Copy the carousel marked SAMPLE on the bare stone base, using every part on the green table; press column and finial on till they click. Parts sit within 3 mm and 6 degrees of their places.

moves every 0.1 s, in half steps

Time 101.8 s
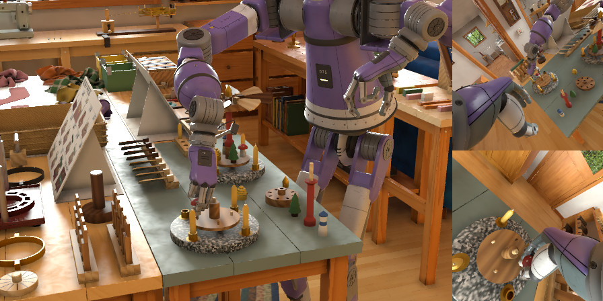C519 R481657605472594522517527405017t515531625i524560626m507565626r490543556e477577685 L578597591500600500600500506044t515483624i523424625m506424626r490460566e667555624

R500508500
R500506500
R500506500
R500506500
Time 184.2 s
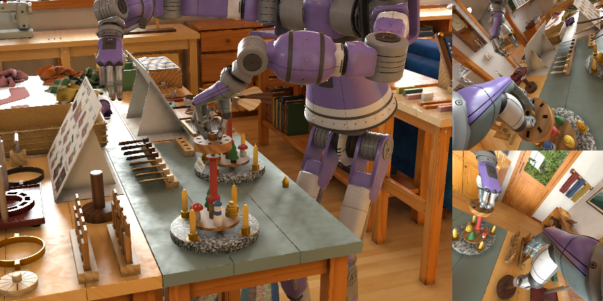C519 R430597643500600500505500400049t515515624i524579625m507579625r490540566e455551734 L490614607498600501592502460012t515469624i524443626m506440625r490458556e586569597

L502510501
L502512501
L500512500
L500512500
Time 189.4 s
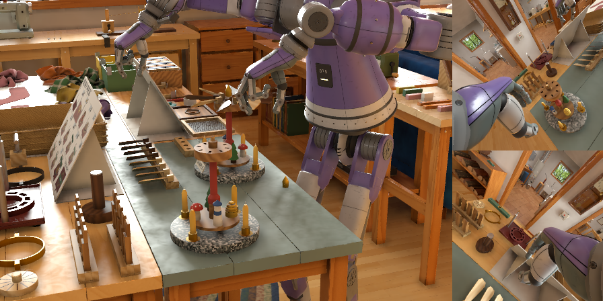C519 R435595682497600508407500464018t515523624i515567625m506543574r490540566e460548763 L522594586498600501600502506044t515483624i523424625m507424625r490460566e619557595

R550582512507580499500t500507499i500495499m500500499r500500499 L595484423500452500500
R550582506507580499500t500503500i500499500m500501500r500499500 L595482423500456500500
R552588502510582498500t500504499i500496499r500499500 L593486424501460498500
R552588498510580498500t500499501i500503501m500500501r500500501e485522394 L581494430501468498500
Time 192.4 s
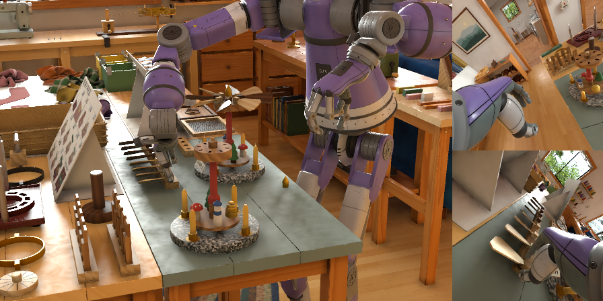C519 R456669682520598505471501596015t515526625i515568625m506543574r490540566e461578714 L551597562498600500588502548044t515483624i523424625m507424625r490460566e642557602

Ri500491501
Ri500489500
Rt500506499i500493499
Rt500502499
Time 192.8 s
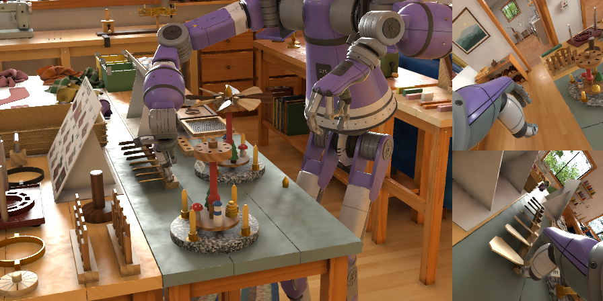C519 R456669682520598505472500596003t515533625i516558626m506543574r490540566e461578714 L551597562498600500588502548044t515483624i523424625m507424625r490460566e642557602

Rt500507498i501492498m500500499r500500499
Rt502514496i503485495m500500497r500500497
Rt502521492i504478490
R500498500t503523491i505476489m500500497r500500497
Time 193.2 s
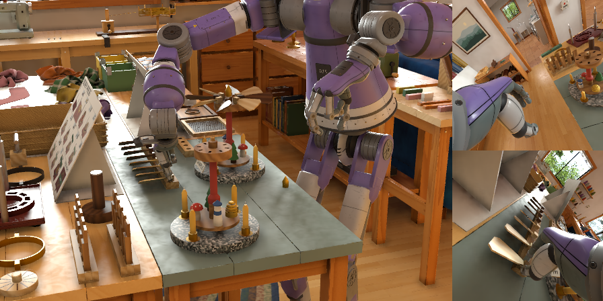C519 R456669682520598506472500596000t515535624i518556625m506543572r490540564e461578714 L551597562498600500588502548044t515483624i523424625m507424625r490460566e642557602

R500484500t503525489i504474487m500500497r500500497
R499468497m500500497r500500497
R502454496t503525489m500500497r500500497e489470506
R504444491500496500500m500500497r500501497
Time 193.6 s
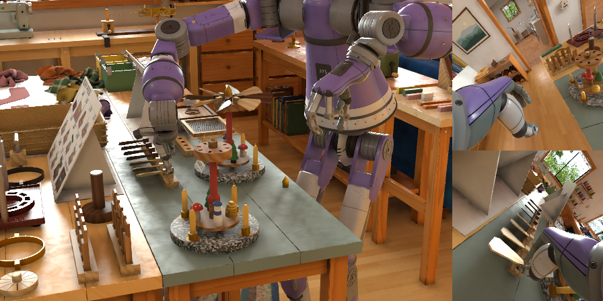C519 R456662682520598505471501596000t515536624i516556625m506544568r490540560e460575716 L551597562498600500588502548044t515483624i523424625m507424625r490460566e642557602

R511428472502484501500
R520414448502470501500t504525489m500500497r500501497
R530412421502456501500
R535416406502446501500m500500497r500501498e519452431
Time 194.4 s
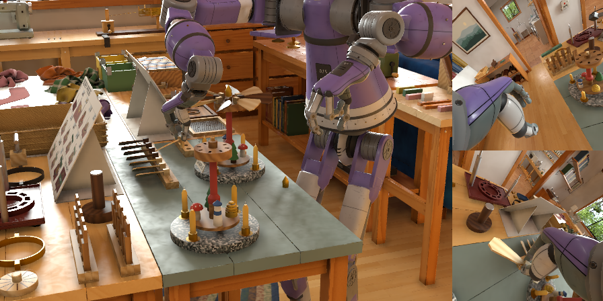C519 R469627649509598517415499552000t515536624i516556625m506544563r490543556e466553695 L551597562498600500588502548044t515483624i523424625m507424625r490460566e642557602

R542414405499426502500e534444456
R542414405497426501500e536442461
R545422404497430503500
R550428402497430503500
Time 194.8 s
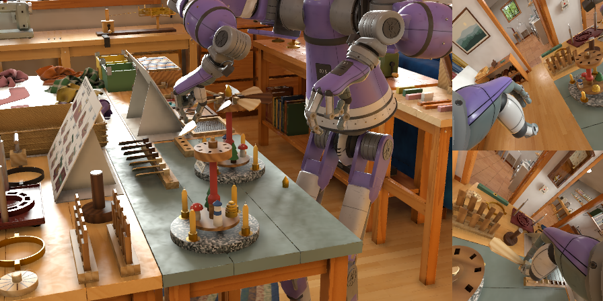C519 R478610629498598518400497502000t515536624i516556625m506545563r490543555e474542687 L551597562498600500588502548044t515483624i523424625m507424625r490460566e642557602

R557438396497432501500
R562452394497436501500
R568474391497440501500
R565498398497450501500
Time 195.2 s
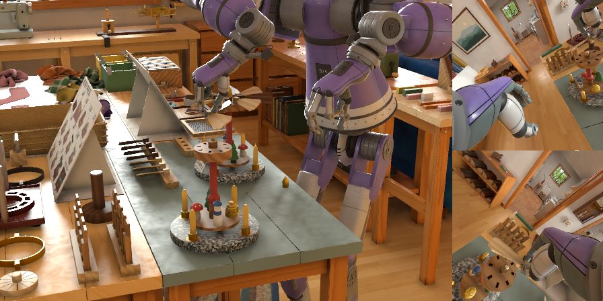C519 R490602607490598514409496458000t515536624i516556625m506545563r490543555e483538678 L551597562498600500588502548044t515483624i523424625m507424625r490460566e642557602

R552526421496462498500
R532546451496476498500
R513552477498488499500
R503542495498496499500
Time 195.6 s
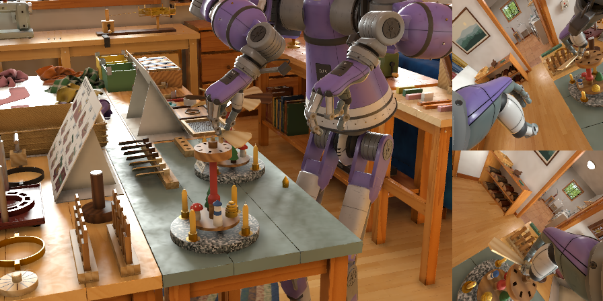C519 R496610597488599512417496445000t515536624i516556625m506545563r490543555e489544672 L551597562498600500588502548044t515483624i523424625m507424625r490460566e642557602

R500524500
hold
hold
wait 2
R500502500500502500500
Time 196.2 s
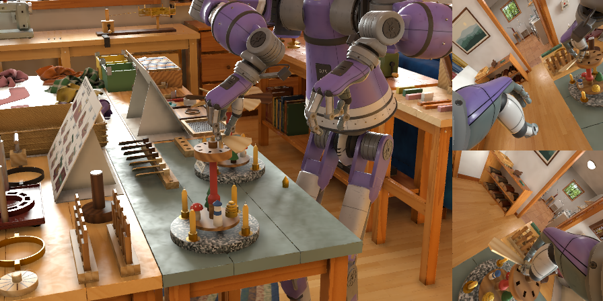C519 R496612597488599511417496445000t515536624i516556625m506545563r490543555e489546672 L551597562498600500588502548044t515483624i523424625m507424625r490460566e642557602

R498506499501506498500t505525489e499518497
R497508501501508498500e499524497
R499508502e498522499
R500504500e498516499
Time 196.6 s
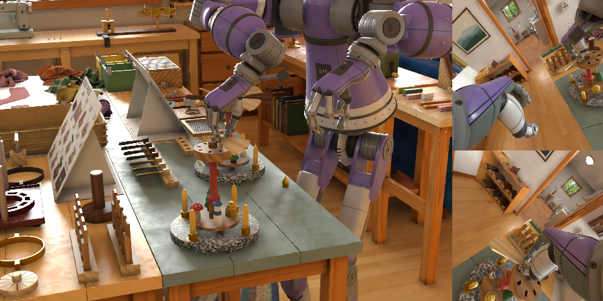C519 R496613598490599512414497448000t515536624i516556625m506545563r490543555e489550671 L551597562498600500588502548044t515483624i523424625m507424625r490460566e642557602

R500508500e498518499
R500506500e497516501
R500504500e497514501
R499510502e498516499
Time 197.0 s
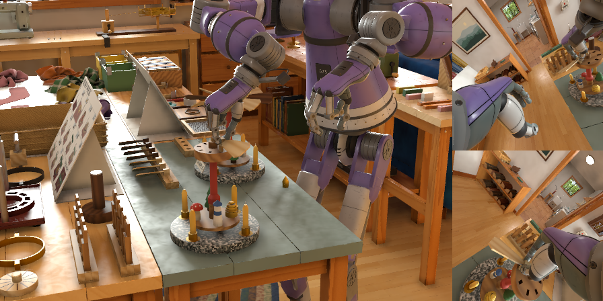C519 R496615598490599512414497448000t515536624i516556625m506545563r490543555e488553671 L551597562498600500588502548044t515483624i523424625m507424625r490460566e642557602

R500510500
R500510500
R500512500
R500512500
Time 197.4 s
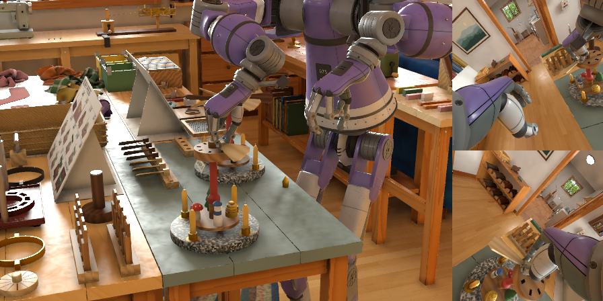C519 R496617598490599512414497448000t515536624i516556625m506545563r490543555e488555671 L551597562498600500588502548044t515483624i523424625m507424625r490460566e642557602

R500512500
R500508500
R500504500
hold
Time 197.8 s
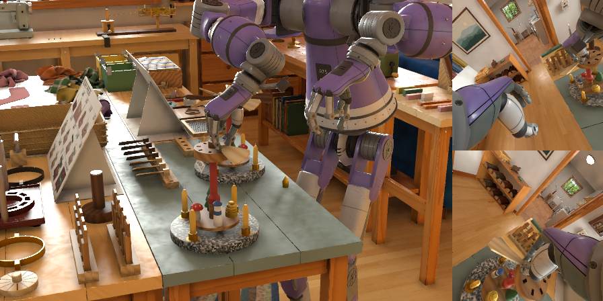C519 R496618598490599512414497448000t515536624i516556625m506545563r490543555e488556671 L551597562498600500588502548044t515483624i523424625m507424625r490460566e642557602

hold
Rt502513496i502486495
R500502500t500500501i500499500
Rt500499500i500501500
Rt500499500i500501500
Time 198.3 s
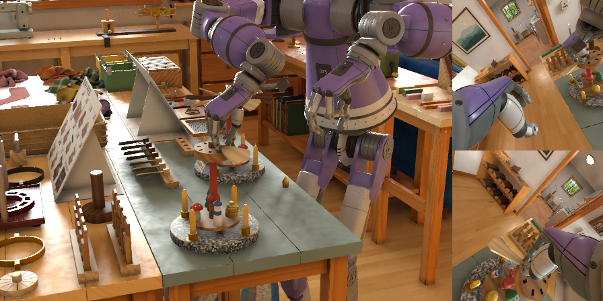C519 R496618598490599512414497448003t515533625i516557626m506545563r490543555e488556671 L551597562498600500588502548044t515483624i523424625m507424625r490460566e642557602

Rt501499499i500502499
Rt501498499i500502499
Rt500494500i499508500m500498503r500498504
R500490500m500497505r500499505
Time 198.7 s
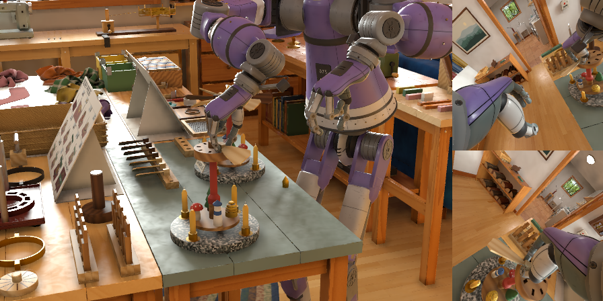C519 R496618598490599512414497448007t515531624i516561625m506544563r490542556e488556671 L551597562498600500588502548044t515483624i523424625m507424625r490460566e642557602

R500474500t499497501i499505501m500500505r500499505
R497460501i500501500m500500504r500499506
R496452505r500499505
R476452524501494498500m500500502r500499504
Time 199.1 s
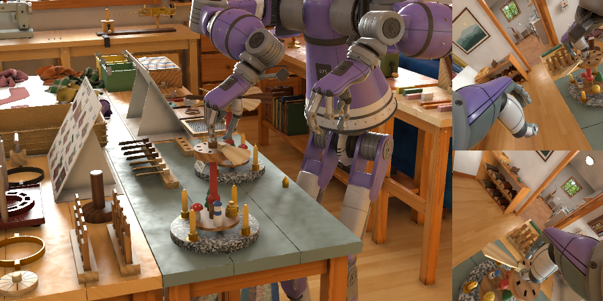C519 R496611598490599512415497448012t515528625i515566625m506543569r490541564e487553672 L551597562498600500588502548044t515483624i523424625m507424625r490460566e642557602

R451452548501486498500m500500502e435462558
R428466570499476497500m500500502r500500501e410470590
R416484587497470497500m500500502e403482614
R411502593497466497500m500500502e408496632
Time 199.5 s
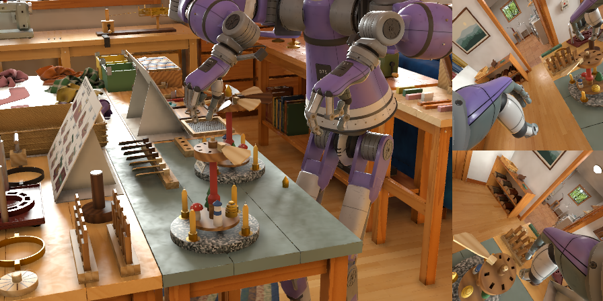C519 R483604611489599509424498435012t515528625i515566625m507543571r490540566e470547689 L551597562498600500588502548044t515483624i523424625m507424625r490460566e642558602

R409508592497464497500m500500502e423502643
R409514597500460496500m500500502
R412512594500458496500m500501502
R412512598499456493500
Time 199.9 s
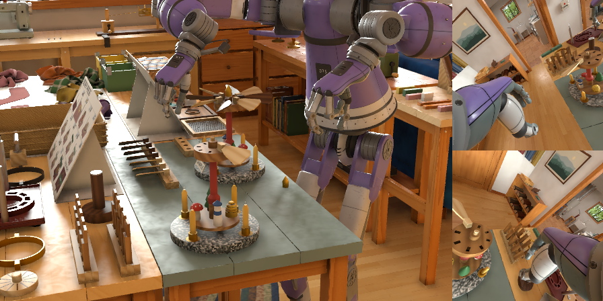C519 R464606631490599505445498416012t515528625i515566625m507543573r490540566e457549720 L551597562498600500588502548044t515483624i523424625m507424625r490460566e642557602

R416508600499456493500e487512651
R425514604498454495500e502510638
R440526606498454495500
R457546608501454494500
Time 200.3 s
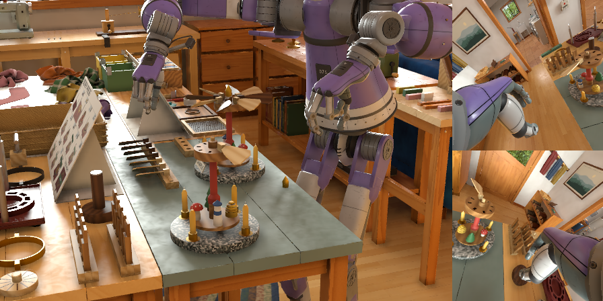C519 R448610652493600500475499403012t515528625i515566625m507543574r490540566e456552750 L551597562498600500588502548044t515483624i523424625m507424625r490460566e642557602

R475568605501456494500
R490582601503456495500
R499590597502458496500
R503594589502462496500
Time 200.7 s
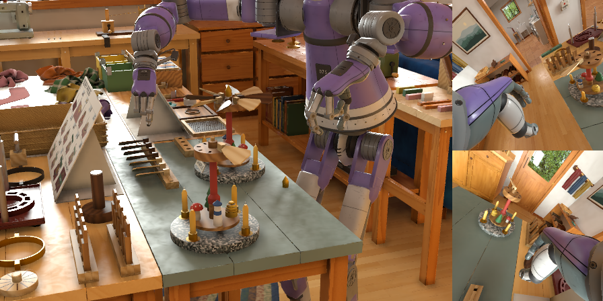C519 R445626673497600500506500400012t515528625i515566625m507543574r490540566e461558766 L551597562498600500588502548044t515483624i523424625m507424625r490460566e642557602

R504598586502464496500
R504600577502470496500
R505602564502474496500
R503590546501484498500
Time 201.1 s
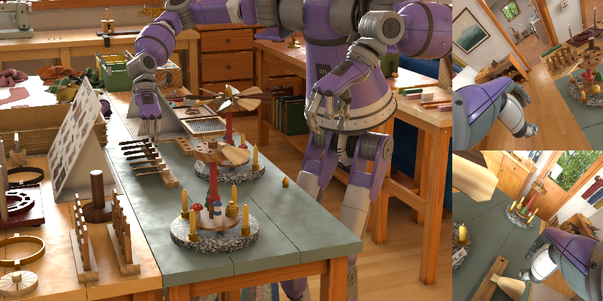C519 R446646689500600500527500404012t515528625i515566625m507543574r490540566e463563771 L551597562498600500588502548044t515483624i523424625m507424625r490460566e642557602

R503576528e494518484
R503556512
R500542504
R501526503
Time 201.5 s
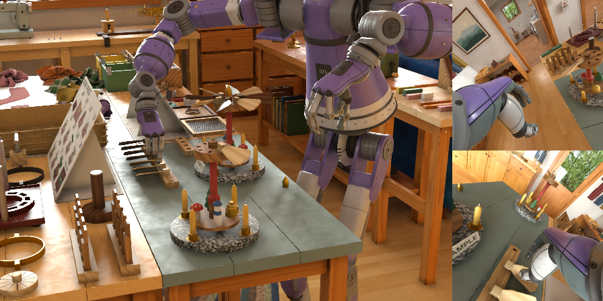C519 R447659693500600500530500405012t515528625i515566625m507543574r490540566e462567768 L551597562498600500588502548044t515483624i523424625m507424625r490460566e642557602

R500510500
hold
hold
hold
R512508503t501498500i500502500
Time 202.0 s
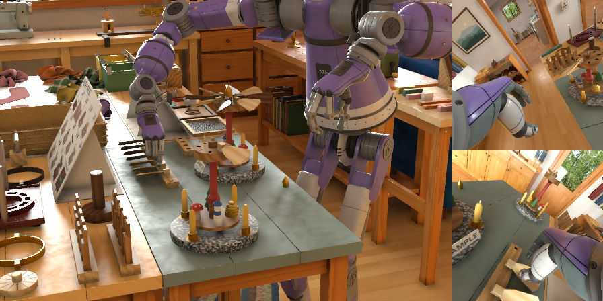C519 R447661693500600500530500405012t515528625i515566625m507543574r490540566e462567767 L551597562498600500588502548044t515483624i523424625m507424625r490460566e642557602

R522516506500502500500
R523526508
R519530507500502500500t500499500
R512532503500502500500
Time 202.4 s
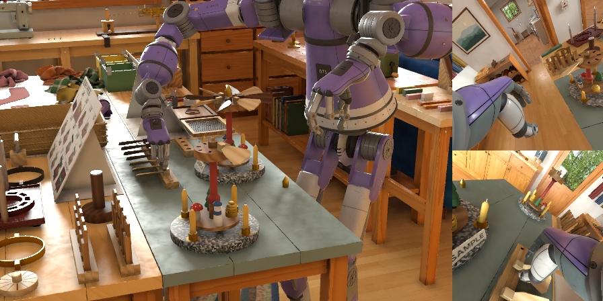C519 R451665695500600500529500404015t515526625i515568625m507544574r490540566e463569767 L551597562498600500588502548044t515483624i523424625m507424625r490460566e642557602

R504524500
R500514500
hold
hold
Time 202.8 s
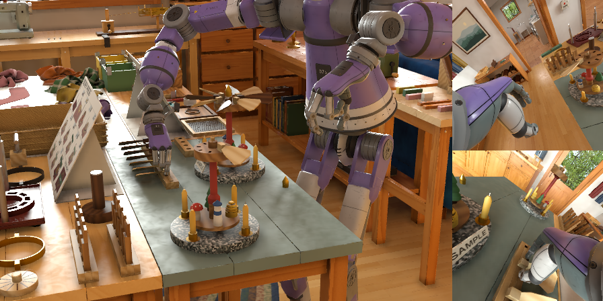C519 R451669695500600500528500404015t515526625i515568625m507544574r490540566e463570766 L551597562498600500588502548044t515483624i523424625m507424625r490460566e642557602

R500500500
Rt500504500i500498500
Rt500509500i500492500
Rt500505500i500495500
Rt501509498i501492498m500500499r500500499
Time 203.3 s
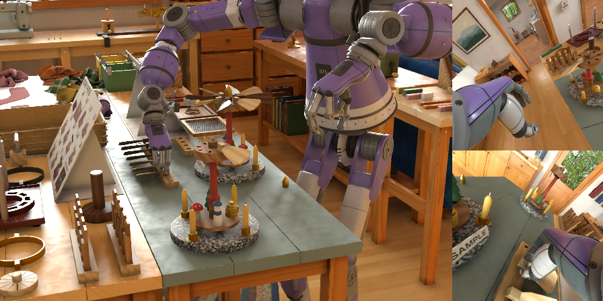C519 R451669695500600500528500404006t515532625i516562625m507544574r490540566e463570766 L551597562498600500588502548044t515483624i523424625m507424625r490460566e642557602

Rt500502500i500498500m499500500r500500501
Rt499504500i500497500r500500501
Rt500503499i500497499
Rt501514495i502487495m500500497r500500497
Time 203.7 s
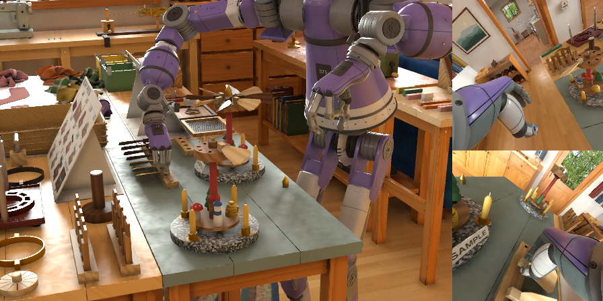C519 R452669695500600500528500404001t515535624i516559625m506544574r490540566e463570766 L551597562498600500588502548044t515483624i523424625m507424625r490460566e642557602

Rt503523490i504478490
R500498500t503524490i504478490m501500497r500500497
R500484500t503525489i504477489m500500497r500500497
R501468498i503476489m500500497
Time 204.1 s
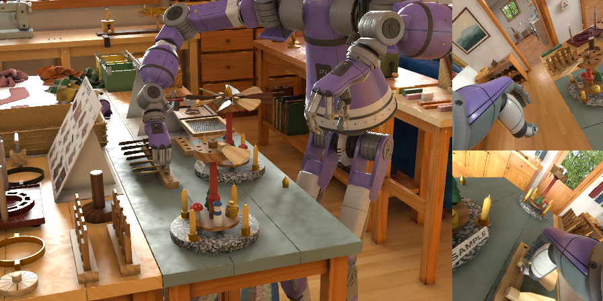C519 R451667695500600500528500404000t516537623i517558624m506544570r490541562e463570767 L551597562498600500588502548044t515483624i523424625m507424625r490460566e642557602

R500452496m500500497r500500497
R498446486500498500500m500500497r500500497
R494432460500496500500
R493422430500494500500m500500497r500501497e484478473
